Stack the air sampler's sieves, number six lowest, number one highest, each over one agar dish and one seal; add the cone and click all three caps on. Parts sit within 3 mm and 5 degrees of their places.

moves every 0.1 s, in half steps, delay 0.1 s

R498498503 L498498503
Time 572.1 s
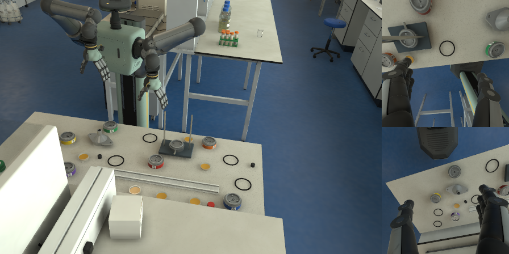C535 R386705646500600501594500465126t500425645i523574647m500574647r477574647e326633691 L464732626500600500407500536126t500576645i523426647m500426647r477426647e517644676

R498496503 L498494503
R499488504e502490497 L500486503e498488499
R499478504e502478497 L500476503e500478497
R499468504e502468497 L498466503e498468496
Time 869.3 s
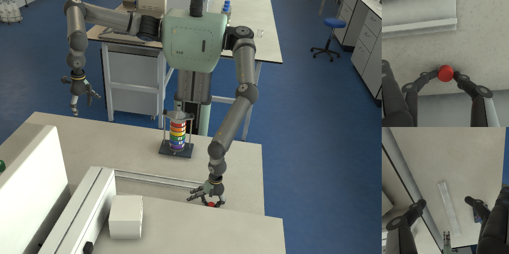C535 R391707564500600500534500594079t500451645i523602629m500547647r477601631e376619634 L540788501500600501594500466027t500523645i523399631m500479646r477400632e571672554

Lt500481493i500508506m500529488r500506505
L502494504i500505504r500506505
L501478508499500502500r500507505e513478493
L498456516
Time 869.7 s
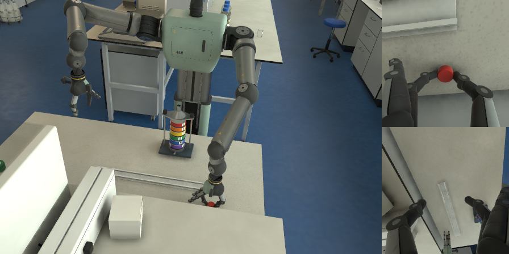C535 R391707564500600500534500594079t500451645i523602629m500547647r477601631e376619634 L540787502500600500594500466026t500523644i523411640m500479646r477407637e573670553

L491438531
L485428544500500500500i500501500m500529487r500503502
L479424555r500504502
L475424564
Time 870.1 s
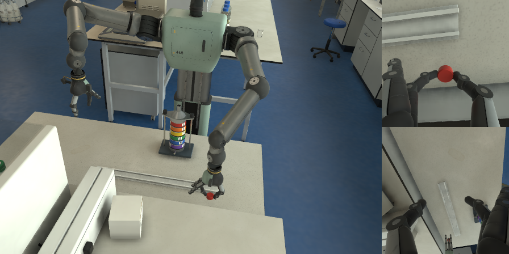C535 R392707564500600500534500594079t500451645i523602629m500547647r477601631e376619634 L537773509499600499594500466026t500523644i523412640m500479646r477412641e585659552

L474426566i500505503
L472426567i500506504r500503502
L473428570i500506503r500504502e510458497
L474430569e502458497
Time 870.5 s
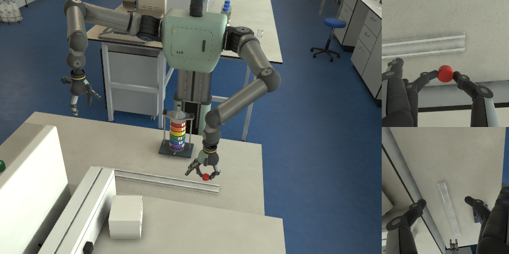C535 R391707564500600500534500594079t500451645i523602629m500547647r477601631e376619634 L531757523499600499594500466026t500523644i523416643m500479646r477416643e592650552

L472428567e501466496
L472428567i500502501r500502500e497456498
L471426569i500503501r500502501e484438498
L471426569e477424500
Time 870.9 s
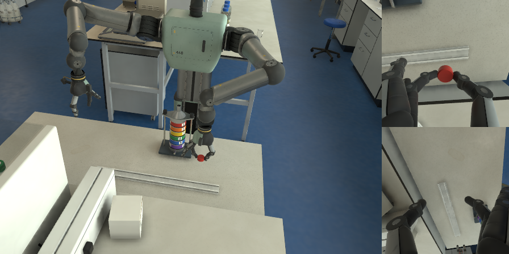C535 R391707564500600500534500594079t500451645i523602629m500547647r477601631e376619634 L525741538499600499594500466026t500523644i523419644m500479646r477420644e592638552

L474428569e478434503
L473426570e472430506
L473426570e471434508
L473430570e467434512
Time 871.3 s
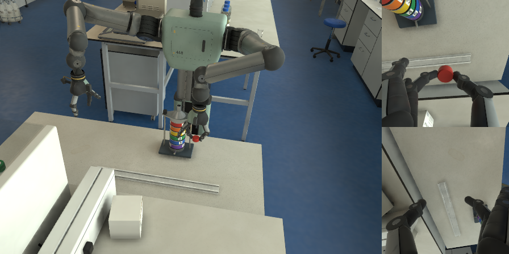C535 R391707564500600500534500594079t500451645i523602629m500547647r477601631e376619634 L519726553499600499594500466026t500523644i523422645m500479646r477421645e587623553

L470434573e462432516
L468440579e459446513
L466450585e454464510
L465462590e447476506
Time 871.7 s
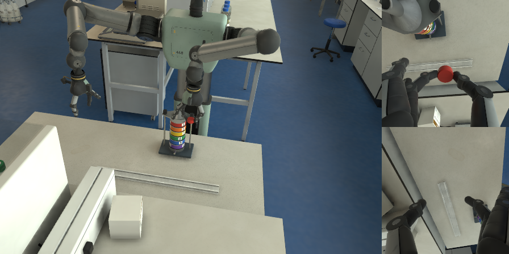C535 R391707564500600500534500594079t500451645i523602629m500547647r477601631e376619634 L511711572500600499594500466026t500523644i523422645m500479646r477421645e578611556

L464478591e437484506
L463490593
L467500586
L472506577
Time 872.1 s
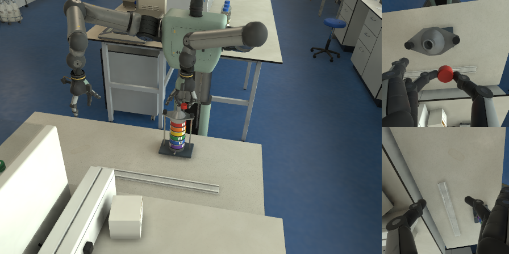C535 R391707564500600500534500594079t500451645i523602629m500547647r477601631e376619634 L504708589500600499594500466026t500523644i523422645m500479646r477421645e562608558

L479512555
L489514537
L496510518
hold
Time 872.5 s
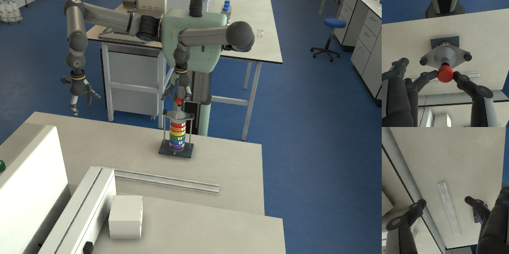C535 R391707564500600500534500594079t500451645i523602629m500547647r477601631e376619634 L500711600500600500594500466026t500523644i523422645m500479646r477421645e553610558

hold
hold
Lt500478491m500533484
L503502502t500474489m500539479
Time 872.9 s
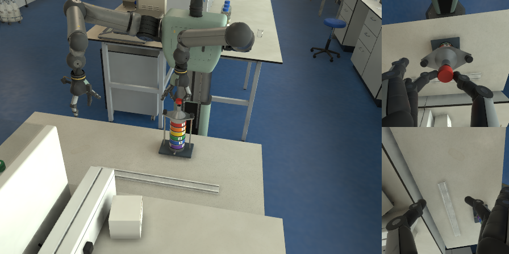C535 R392707564500600500534500594079t500451645i523602629m500547647r477601631e376619634 L500711600499600500594500466026t500523644i523422645m500479646r477421645e554610558

L506508502t500473488m500540478
L507510501
L504510501
L503510502
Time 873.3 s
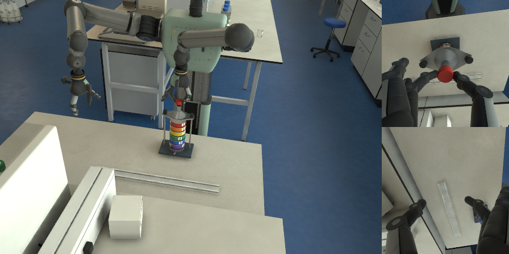C535 R391707564500600500534500594079t500451645i523602629m500547647r477601631e376619634 L500713600499600500594500466025t500522644i523422645m500479646r477421645e553612558

L503510502
L503510502
L503510502
L502510501
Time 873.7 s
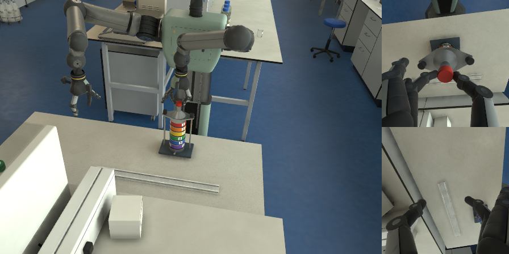C535 R391707564500600500534500594079t500451645i523602629m500547647r477601631e376619634 L500715600499600500594500466025t500522644i523422645m500479646r477421645e553613557

L502510501
L503510502
L503510502
L503510502
